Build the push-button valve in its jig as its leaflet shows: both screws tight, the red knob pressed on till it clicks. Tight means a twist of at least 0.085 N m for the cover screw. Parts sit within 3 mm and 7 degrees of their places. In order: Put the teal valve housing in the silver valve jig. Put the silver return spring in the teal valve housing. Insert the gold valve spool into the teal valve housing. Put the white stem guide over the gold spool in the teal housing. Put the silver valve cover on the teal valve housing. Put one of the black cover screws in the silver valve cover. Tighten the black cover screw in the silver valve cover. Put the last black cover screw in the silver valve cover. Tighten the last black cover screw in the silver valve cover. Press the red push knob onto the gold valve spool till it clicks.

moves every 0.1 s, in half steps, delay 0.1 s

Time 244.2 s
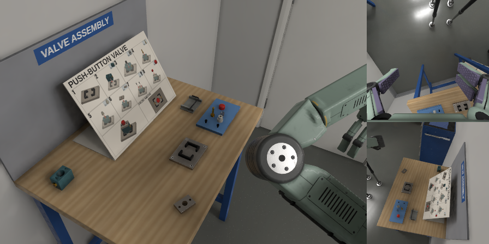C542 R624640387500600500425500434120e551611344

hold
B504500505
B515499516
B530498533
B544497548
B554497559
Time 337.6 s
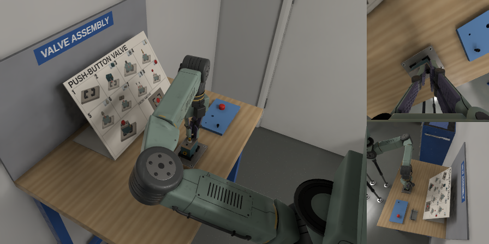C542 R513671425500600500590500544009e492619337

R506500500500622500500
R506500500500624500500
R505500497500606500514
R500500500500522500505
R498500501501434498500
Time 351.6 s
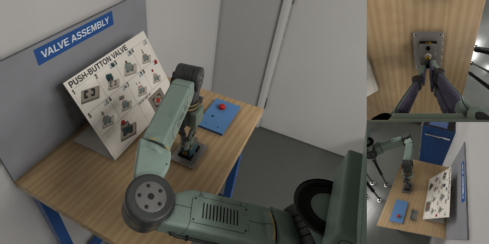C542 R508671413500600500588500453008e489627326

R500500500
hold
hold
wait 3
R499500502500542500500e502492501
R497500503500586500500e502492501
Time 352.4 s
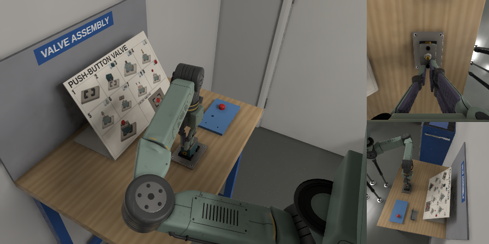C542 R508671413500600500588500453008e489627326

R496500505500606500500
R498500506500608500500e501496502
R498500506500608500500e503492505
R500500506500592500514
R499502502500518500505
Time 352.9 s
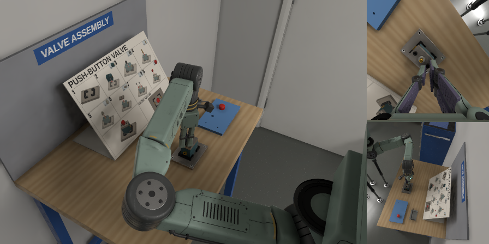C542 R508671414500600500511500401008e489626327

R501506496500432500500
R502504492500388500500
R504500495500380500500
R504500495500380500500
R503500497500396500487
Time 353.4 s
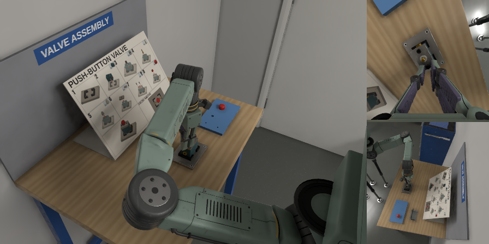C542 R508671413500600500563500423013e491621325

R500500500500478500500
R497500503500564500500
R496500505501612498500
R496500505501622498500
R498500506500622500500
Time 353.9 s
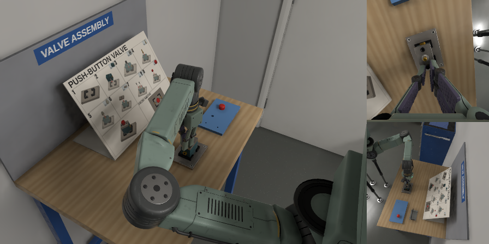C542 R508672413500600500563500422009e491621325

R498498506500606500515
R499498502500522500504
R501500496500436500500
R502500492500388500500
R502500494500382500500
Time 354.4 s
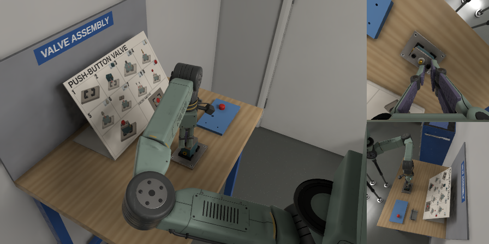C542 R508671414500600500525500403013e489625327

R504500495500380500500
R505500497500396500487
R502500499500474500500
R498500501500564500500
R494500505500610500500
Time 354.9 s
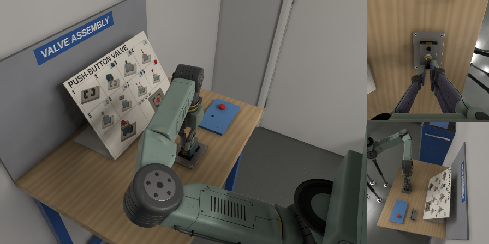C542 R509671413500600500588500452009e492617324

R496500505500622500500
R498500508500622500500
R498500506500606500514
R499500502500524500504
R501500496500436500500
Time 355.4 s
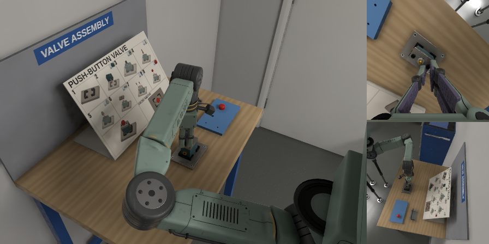C542 R508672414500600500506500400009e489627327

R502500494500388500500
R504500493500378500500
R504498495502380501500
R503500497502394501487
R501500498501476498500
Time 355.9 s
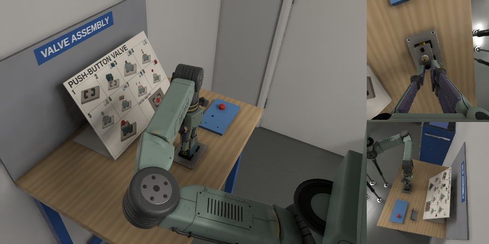C542 R508672413500600500578500438013e491619325

R497500503501564498500
R496500505500612500500
R496500505500622500500
R498500508500622500500
R500500506500614500500
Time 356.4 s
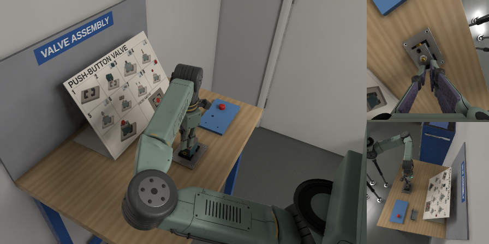C542 R508671413500600500545500411009e490624326

R501500504500572500500
R499500502500528500500
hold
hold
R501500498500450500514
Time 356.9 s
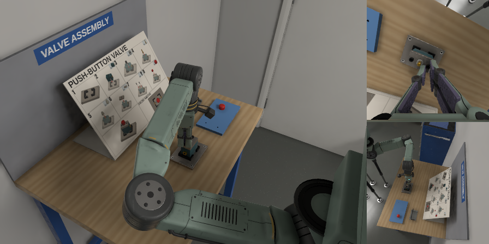C542 R508672414500600500491500400009e489628328

R502498494500402500504
R502498494500378500500
R504500493500378500500
R506500495500380500500
R503500497500394500487
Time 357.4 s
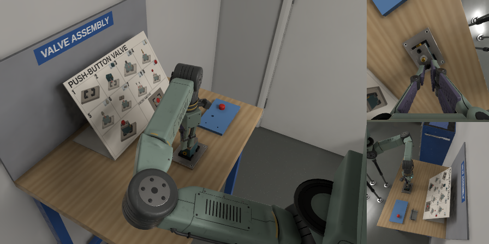C542 R508671413500600500562500422013e490621325

R500500500500476500500
R498500501500564500500
R495500503500612500500
R496500505500624500500
R496500505500622500500
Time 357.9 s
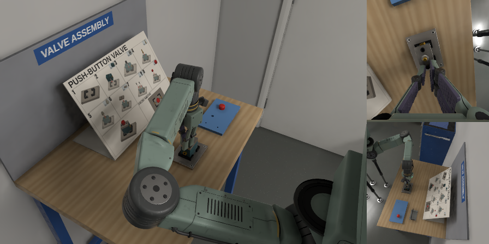C542 R508671413500600500563500422009e490622325

R498500506500602500514
R499500502500522500504
R501500496500436500500
R502500494500388500500
R504500493500380500500
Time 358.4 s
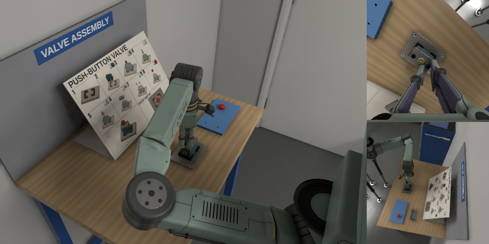C542 R508671414500600500524500403013e489625327

R506500495502380501500
R503500497502394501487
R500498500501476498500
R498500501501564498500
R496500505500612500500
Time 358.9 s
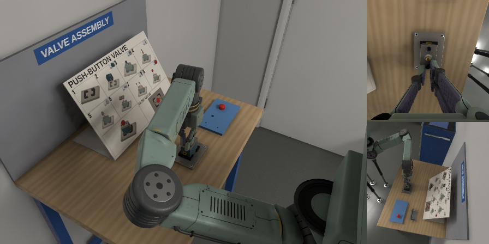C542 R508671413500600500588500452010e492618324

R496500505500620500500
R498500506500622500500
R498498506500606500514
R499498502500524500504
R501498496500434500500
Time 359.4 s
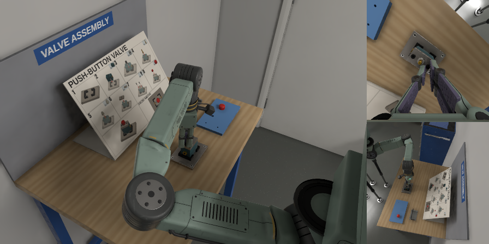C542 R508671414500600500505500400010e489627327

R502500492500388500500
R504502493500378500500
R504500495500380500500
R503500497500394500487
R500500500500478500500
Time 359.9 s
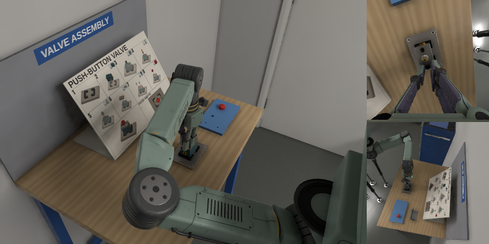C542 R508671413500600500579500438013e491620325

R497500503500566500500
R496500505500612500500
R496500505501618498500
R498500506501622498500
R498500506500604500515e495518509
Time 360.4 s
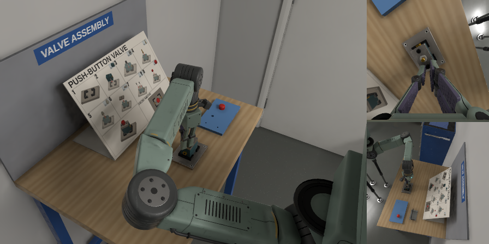C542 R508671413500600500544500410009e490624326

R501500502500524500504
R501500496500436500500
R502500492500388500500
R502500494502378501500e515452484
R506500495502378501500
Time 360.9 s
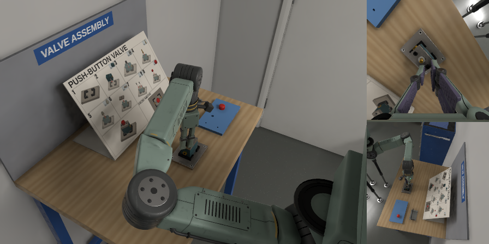C542 R508671413500600499544499410013e490622326

R504500495500394500487e504488493
R501500498500474500500e489530501
R497500503501564498500
R496500505500610500500
R496500507500622500500
